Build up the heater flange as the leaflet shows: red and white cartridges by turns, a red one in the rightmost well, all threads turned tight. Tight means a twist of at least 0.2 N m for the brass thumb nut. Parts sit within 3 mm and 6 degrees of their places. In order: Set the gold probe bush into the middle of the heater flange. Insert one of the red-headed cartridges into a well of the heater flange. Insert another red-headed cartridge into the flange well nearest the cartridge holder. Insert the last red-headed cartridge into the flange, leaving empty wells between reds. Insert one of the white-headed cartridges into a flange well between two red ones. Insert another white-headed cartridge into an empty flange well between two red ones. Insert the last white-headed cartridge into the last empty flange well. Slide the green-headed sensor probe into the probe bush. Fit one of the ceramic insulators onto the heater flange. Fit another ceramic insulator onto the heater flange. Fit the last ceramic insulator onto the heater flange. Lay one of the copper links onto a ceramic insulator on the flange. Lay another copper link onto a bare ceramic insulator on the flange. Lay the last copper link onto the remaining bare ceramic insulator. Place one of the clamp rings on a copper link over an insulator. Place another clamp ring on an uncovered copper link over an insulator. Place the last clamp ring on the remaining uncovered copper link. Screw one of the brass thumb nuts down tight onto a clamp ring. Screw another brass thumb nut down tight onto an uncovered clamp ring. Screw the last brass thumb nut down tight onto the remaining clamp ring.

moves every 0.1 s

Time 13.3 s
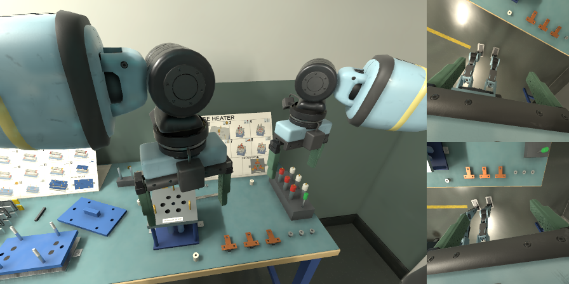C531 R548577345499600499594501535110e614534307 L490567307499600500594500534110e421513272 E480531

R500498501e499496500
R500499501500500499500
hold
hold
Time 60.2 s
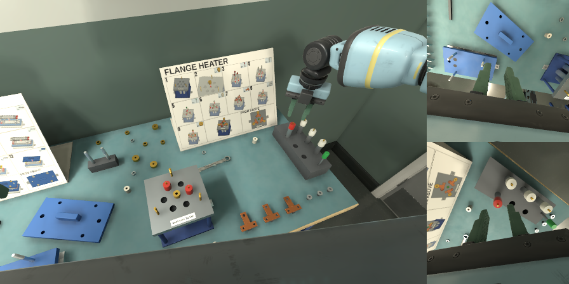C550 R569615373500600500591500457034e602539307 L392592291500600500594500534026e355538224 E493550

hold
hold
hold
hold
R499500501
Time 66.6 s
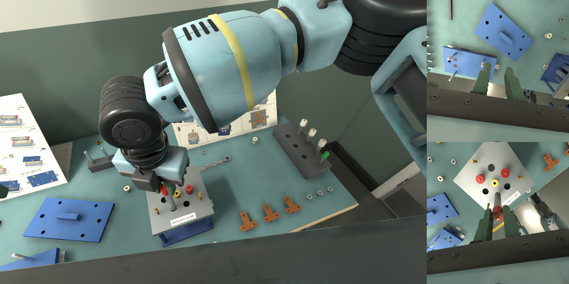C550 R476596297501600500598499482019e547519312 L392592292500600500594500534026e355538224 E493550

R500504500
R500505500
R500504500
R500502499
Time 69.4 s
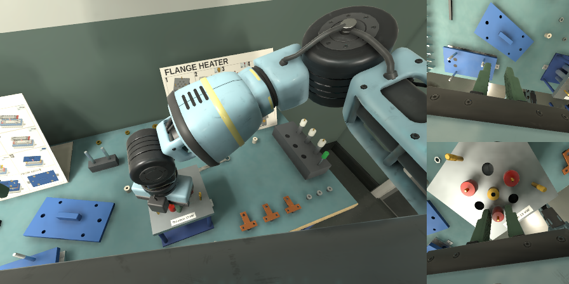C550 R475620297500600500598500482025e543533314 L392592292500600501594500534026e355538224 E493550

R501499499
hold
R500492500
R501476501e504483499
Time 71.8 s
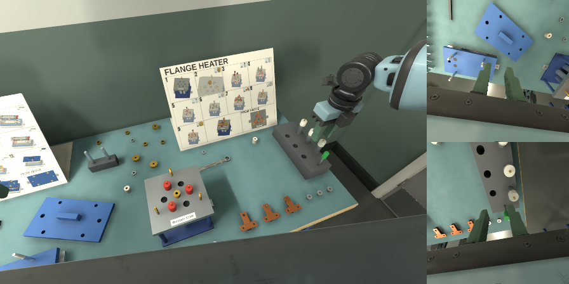C550 R581614350499600499595501531034e623534291 L392592292500600500594500534026e355538224 E493550

R532502516501497499500e502501498
R514501507
R502500502
hold
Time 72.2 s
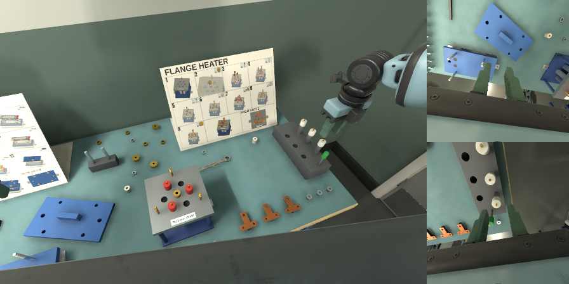C550 R589615354500600500594500534034e624535291 L392592292500600500594500534026e355538224 E493550

hold
hold
R498516500
R497531500
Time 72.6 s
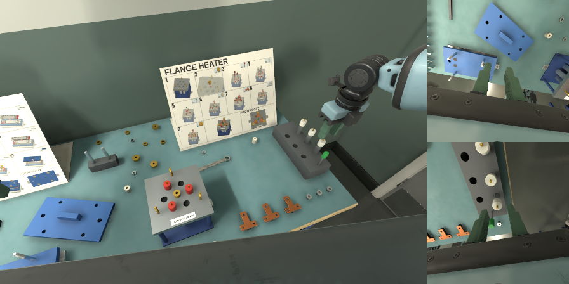C550 R589620354500600500594500534034e623536292 L392592292500600500594500534026e355538224 E493550

R498532499
R500522500
R501511500
hold
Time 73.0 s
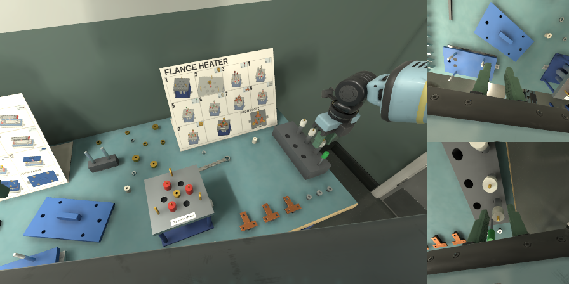C550 R589628354500600500594500534034e622540293 L392592292500600500594500534026e355538224 E493550

hold
hold
R500500500500500500466
hold
hold
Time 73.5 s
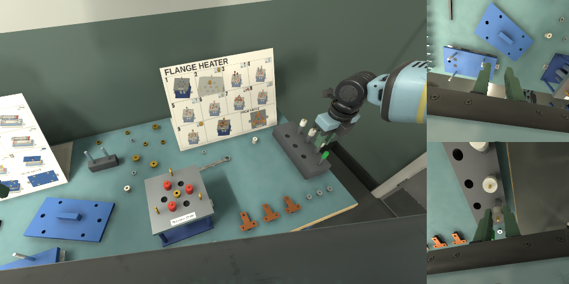C550 R589628354500600500594500534019e622540293 L392592292500600500594500534026e355538224 E493550

hold
R500498500
R500485500
R499469500e504485495
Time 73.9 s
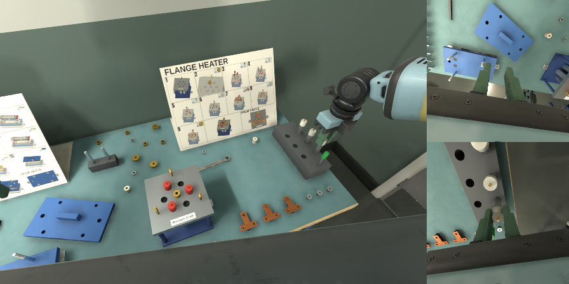C550 R589625354500600500594500534019e622539292 L392592292500600500594500534026e355538224 E493550

R499453500e506480492
R498446499e506480491
R486449495499498500500e502481494
R472458490499496500500e497482499
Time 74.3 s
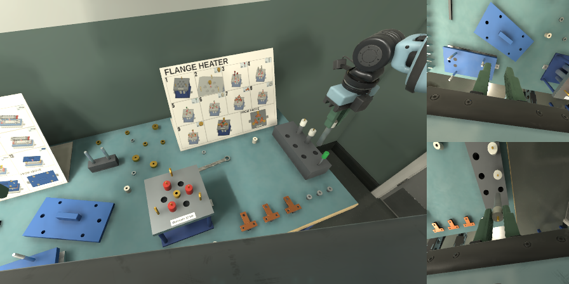C550 R584602352500600500593500536019e624531289 L392592292500600501594500534026e355538224 E493550

R458472486500495500500e492486505
R448485482500493500500e487488510
R444494480500492500500e482491515
R442498480499492501500e478493518
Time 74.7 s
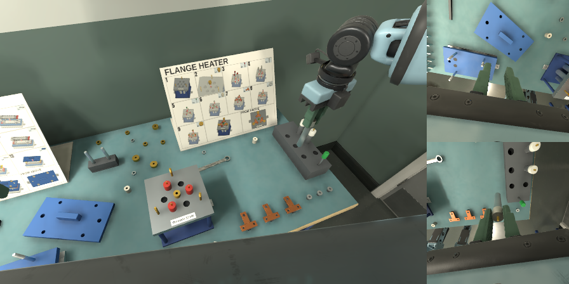C550 R562596344501600500589499546019e619525293 L392592292500600500594500534026e355538224 E493550

R442499480499492501500e473492520
R443498480500492501500e470491520
R443499479500491500500e467492520
R442499479500491500500e463494521
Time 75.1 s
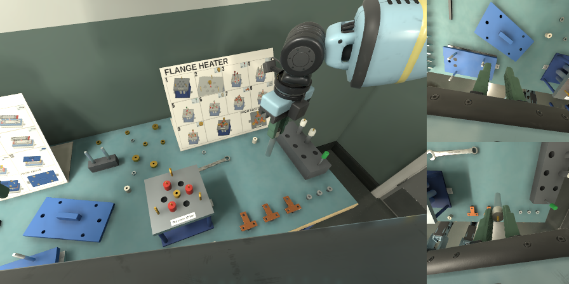C550 R537595335500600500582500557019e605522302 L392592292500600500594500534026e355539224 E493550

R443498480500491501500e460494519
R444500479499491501500e457496518
R442497480500491501500e454494515
R443500479500492500500e450498514
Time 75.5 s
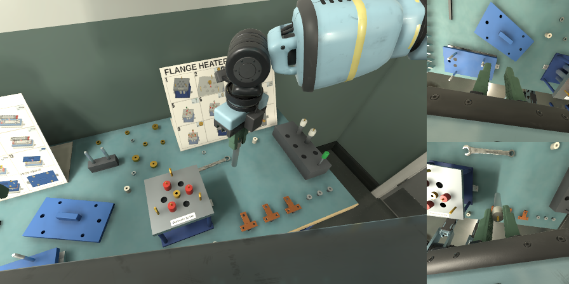C550 R515595327500600499575501566019e586519310 L392592292500600500594500534026e355538224 E493550

R443498480500492500500e450498510
R444499480499493500500e449500507
R446499480500494501500e450502504
R450502481500495501500e453503501
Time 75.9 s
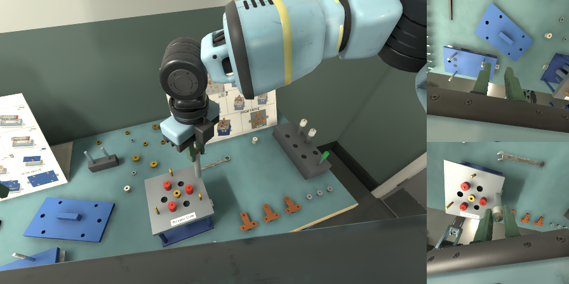C550 R490594318500600499567501574019e564519313 L392592292500600500594500534026e355538224 E493550

R463503487500497501500
R477503492500498500500
R489503496500499500500
hold
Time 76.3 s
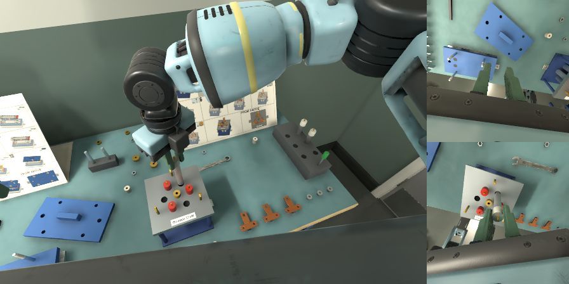C550 R478596314500600499565501576019e552521313 L392592292500600500594500534026e355538224 E493550

hold
hold
R501501500
R501503500501500501500
R501503500
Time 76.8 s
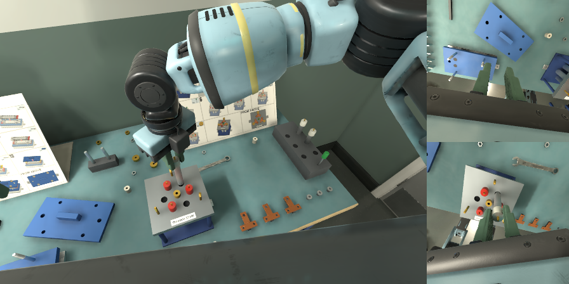C550 R478596314500600499565501576019e552521313 L392592292500600500594500534026e355538224 E493550

R501503500
R500504500
R500505500
R500504500
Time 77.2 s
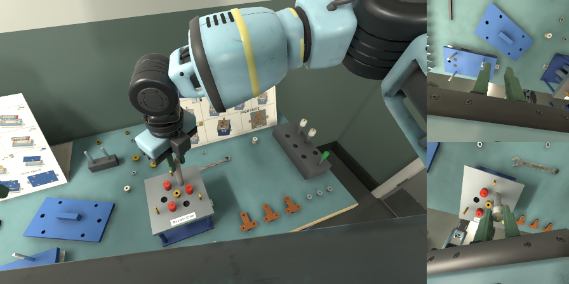C550 R479598314499600500565501576019e553522314 L392592292500600500594500534026e355538224 E493550

R500504500
hold
hold
hold
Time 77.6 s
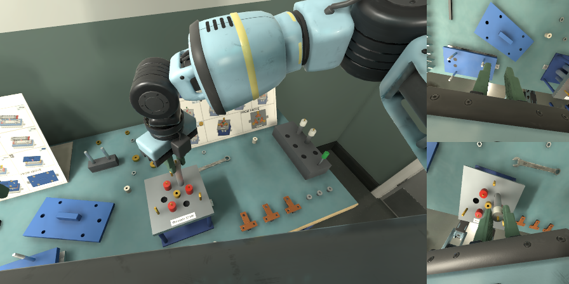C550 R479599314499600500565501576019e552522314 L392592292500600500594500534026e355538224 E493550

R500507500
R500515500
R500520500
R500523500
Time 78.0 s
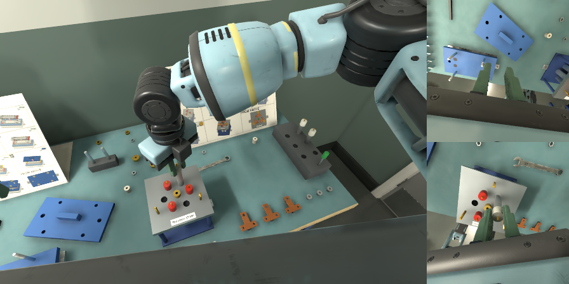C550 R478604314499600500565501576019e552525314 L392592292500600500594500534026e355538224 E493550

R500529499e493513502
R500531499e493515502
R500531499e494516502
R501529500e495516501
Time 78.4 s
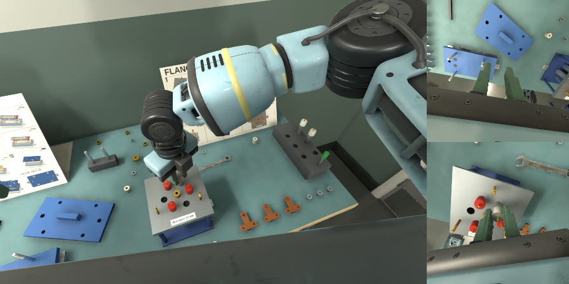C550 R478613314499600500565501576019e549531315 L392592292500600500594500534026e355538224 E493550

R501525500e495514501
R501521499
R501515499
hold
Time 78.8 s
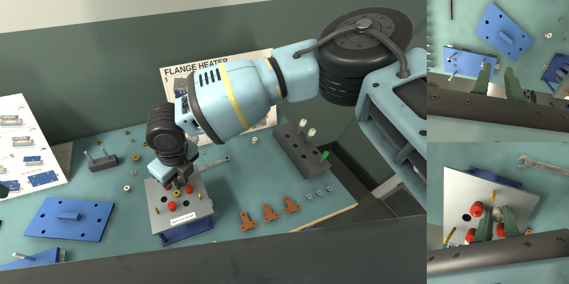C550 R478620314499600500565501576019e548534316 L392592292500600500594500534026e355538224 E493550

R501512499
hold
R501510499
R501507499
R501502499
